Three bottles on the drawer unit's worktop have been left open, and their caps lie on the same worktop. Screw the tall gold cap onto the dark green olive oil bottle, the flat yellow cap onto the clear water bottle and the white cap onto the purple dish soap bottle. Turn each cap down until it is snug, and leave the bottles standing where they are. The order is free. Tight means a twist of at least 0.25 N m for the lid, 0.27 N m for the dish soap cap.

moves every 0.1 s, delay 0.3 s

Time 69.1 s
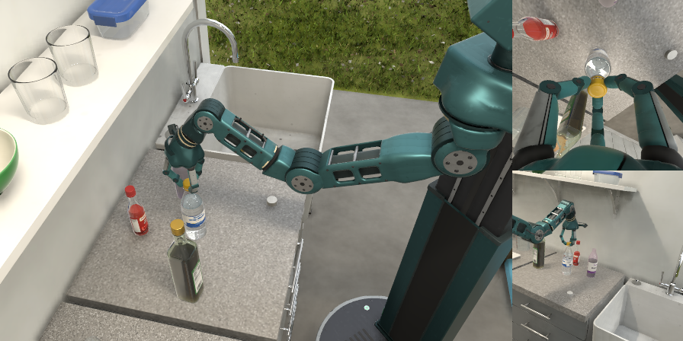C545 R455727466499600500600501494024t500479651i518510651m482510651e530699449

R500500500t500499500i501500500m499500500
R500499500t500499499i501501499m499501499
R500498500500497500500t500498500i501501499m499501499
R500497500500480500500i502501499m498501499
R500497500500461500500t500498500
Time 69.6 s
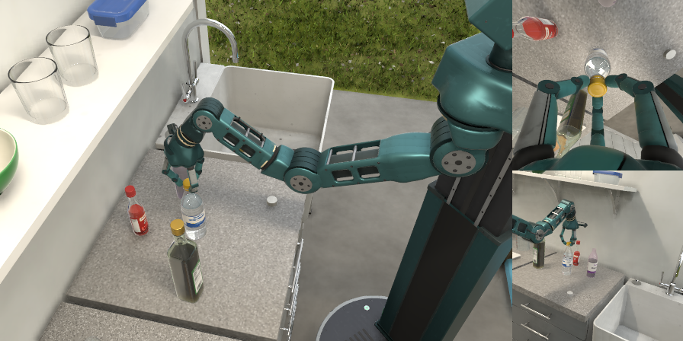C545 R455727466500600500600500494029t500477652i519511652m481511652e530698449

R500498500500452500500t500499500
R500499500500452500500i501501501m499501501
R500500501500454500500t500499500i502501501m498501501
R500500500499456500500t500498501i502501502
R500499499499470500500i502501501m498501501
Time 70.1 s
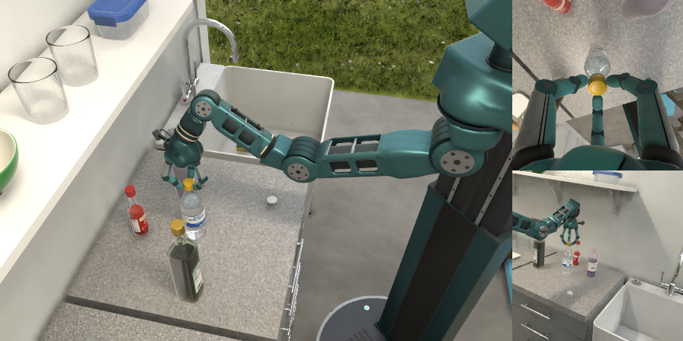C545 R455726466500600501587499549033t500475651i521512651m479512651e529693453

R500499500
R500500500500498500500t500499500
R500500500
Rt500502500i499499500m501499500
Rt500504500i496498500m504498500
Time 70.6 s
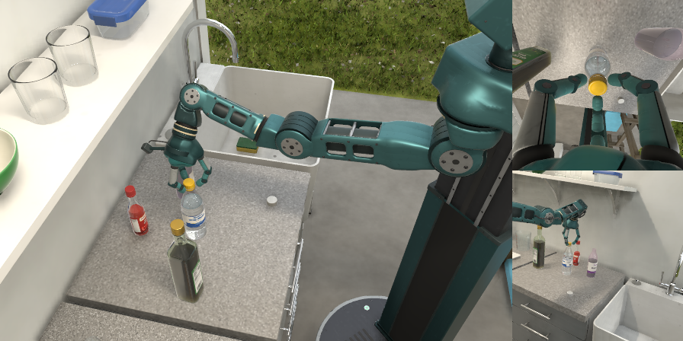C545 R455726466500600500551500586038t500473652i524514652m476514652e525678458

Rt500504500
R500500501t500505500i496498500m504498500
Rt500504500i496498500m504498500
R500500500t500502500i496498500m504498500
Rt500503499i497498499m504498499
Rt500513494i484491491m516491491
